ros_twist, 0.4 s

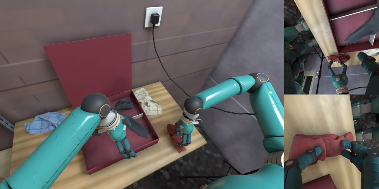R 384 -74 781, -15 5 -99, -96 24 16, 39, tips 0 -29 145, 12 28 147, -12 28 146. L 425 189 932, -11 -36 -93, 95 -30 0, 110, tips 0 64 146, 12 -63 147, -12 -63 147. Base. Camera 224 278 1447, 56 -34 -75, -43 -90 8

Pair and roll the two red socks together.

right_twist: {linear: {x: 0.001, y: 0.000, z: 0.008}, angular: {x: 0.03, y: 0.08, z: 0.00}}
right_gripper: {position: 0.040}
right_thumb: {thumb_x: 0.000, thumb_y: 0.000, thumb_z: 0.000}
right_index: {index_x: 0.000, index_y: 0.000, index_z: 0.000}
right_middle: {middle_x: 0.000, middle_y: 0.000, middle_z: 0.000}
left_twist: {linear: {x: 0.000, y: 0.000, z: 0.000}, angular: {x: 0.00, y: 0.00, z: 0.00}}
left_gripper: {position: 0.110}
left_thumb: {thumb_x: 0.000, thumb_y: 0.000, thumb_z: 0.000}
left_index: {index_x: 0.000, index_y: 0.000, index_z: 0.000}
left_middle: {middle_x: 0.000, middle_y: 0.000, middle_z: 0.000}
cmd_vel: {linear: {x: 0.000, y: 0.000}, angular: {z: 0.000}}
